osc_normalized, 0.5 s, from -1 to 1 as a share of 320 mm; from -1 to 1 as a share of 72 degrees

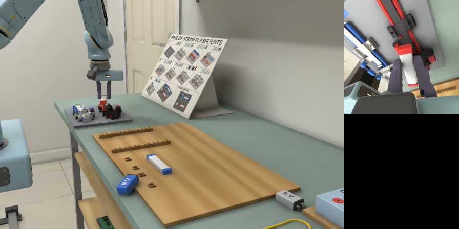R 447 286 74, -1 -1 -100, 95 -33 -1, 20. Base. Camera 154 -877 333, 42 87 -27, 90 -44 0

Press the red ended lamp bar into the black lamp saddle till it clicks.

[0.035, 0.162, -0.047, -0.001, 0.001, 0.205, 1.00, 0.000, 0.000, 0.000]
